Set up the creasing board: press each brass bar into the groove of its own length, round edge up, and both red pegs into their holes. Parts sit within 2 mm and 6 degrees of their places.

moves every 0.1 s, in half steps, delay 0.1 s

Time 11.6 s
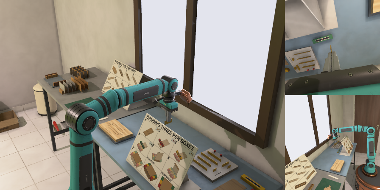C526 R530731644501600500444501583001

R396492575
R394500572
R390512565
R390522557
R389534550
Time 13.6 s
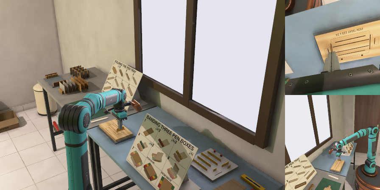C526 R459765678500600500444500583001

R499498498
R499498498
R499506498
R502516499
R502520499
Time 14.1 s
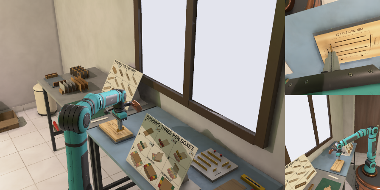C526 R459766678500600500444500583001

R500518497
R498512497
R499508498
R499506498
R499506498
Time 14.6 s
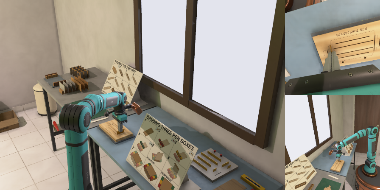C526 R459770678500600500444500583001

R499504498
R499502498
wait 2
R499508498
R499514498
R499518498
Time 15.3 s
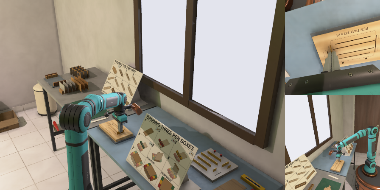C526 R459771678500600500444500583001

R499520498
R499520498
R499516498
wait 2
R499504498
R499496498500500500514
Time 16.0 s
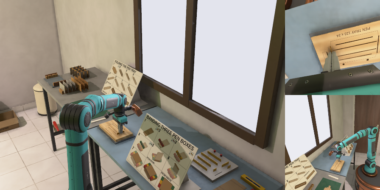C526 R459773678500600500444500583001

R499494498500500500507
hold
R498494497
hold
hold
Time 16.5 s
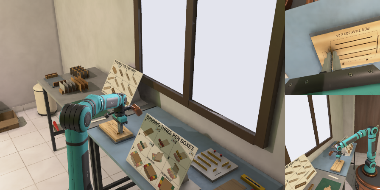C526 R459773678500600500444500583005

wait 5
R499498496
hold
R500496497
R500496497
hold
hold
R500476497
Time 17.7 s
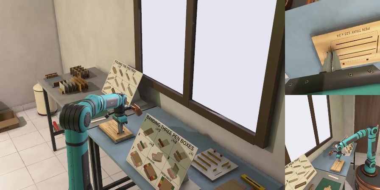C526 R459773678500600500444500583005

R505452496500504500500
R528426490500516500500
R554418485500528500500
R579428478500540500500
R592446475500544500509
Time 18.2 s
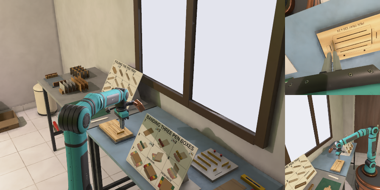C526 R464762676500600500451500587005

R598464473500548500500
R598472473499548498500
R596474472499548498500
R594474474499548498500
R592476475499548498500
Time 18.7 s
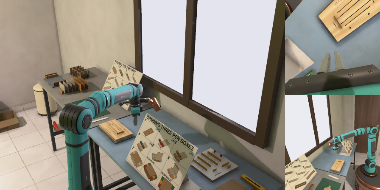C526 R485753670499600500487500599014

R592478475499548498500
R590480475499548498500
R587480474500548497500
R584482474499548498500
R584484471500548500500
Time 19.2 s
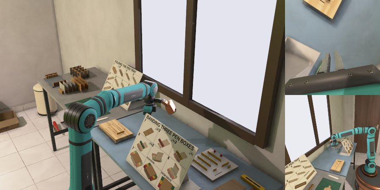C526 R506748665499600500526500597014

R583486470500548500500
R582486468500546497500
R578488466499546498500
R578490463499548498500
R577492462500548500500
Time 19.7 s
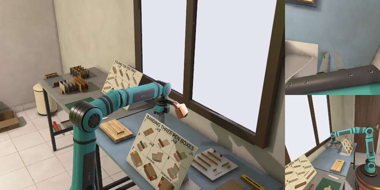C526 R526745658500600500560500580014

R576494460499548498500
R576496460499548498500
R574498459499548498500
R573500457500546500500
R573502454500546500500
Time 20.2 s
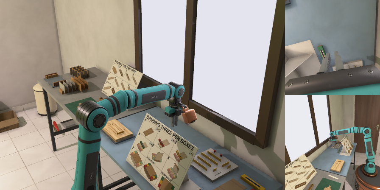C526 R543744649500600500586500550014

R572504453500548500500
R571506451499548498500
R570506449499548498500
R570510447499546498500
R569512445500548500500
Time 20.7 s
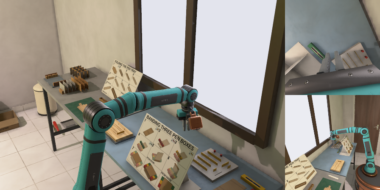C526 R560746638500600500599500514014

R568514444500548500500
R569514442500548500500
R569516440499546498500
R568516438499546498500
R570518437500548500500
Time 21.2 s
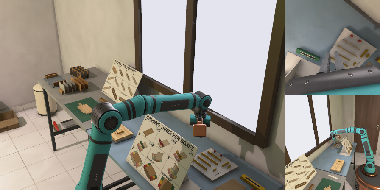C526 R576749625499600500597501476014

R571518435500548500500
R573520434500548500500
R574524433499548498500
R577526433499548498500
R574532436499546498500
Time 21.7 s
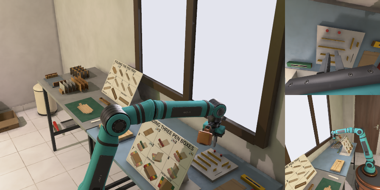C526 R593755610499600500581501441014

R568540441500542500500
R552548453500534500500
R535550467499526498500
R516544485499514498500
R505530493
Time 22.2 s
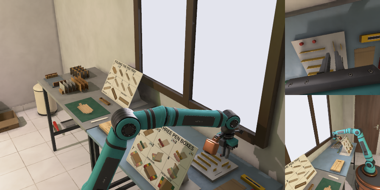C526 R607765597499600500558501419014

R499514498
hold
hold
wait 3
R498498501
hold
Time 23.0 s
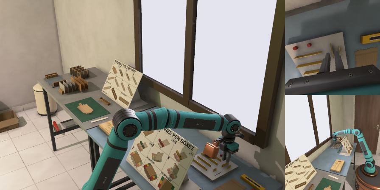C526 R608769596500600500556500417014

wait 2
R497510500
R497522500
R497528500
R498522501
R497512500
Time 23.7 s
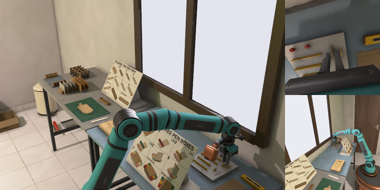C526 R608773597500600500556500417014

R497506500
hold
hold
R499498498500500500486
hold
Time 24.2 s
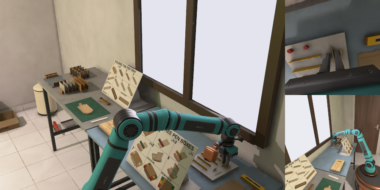C526 R608775597500600500556500417014

hold
hold
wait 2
R498474501
R495450504500498500500
R477424523500486500500
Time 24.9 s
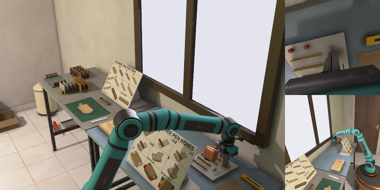C526 R608773597500600500556500417001

R457416545500472500500
R436432571500460500500
R423460587500456500500
R418484593500452500500
R417496592502452499500
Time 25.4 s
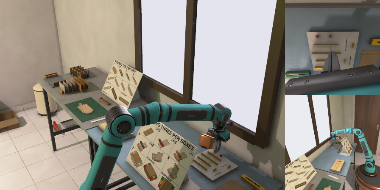C526 R596759610500600500576500435001

R420500589502452499500
R421498586501452502500
R422498585501452502500
R425496583501452502500
R424496578500452500500
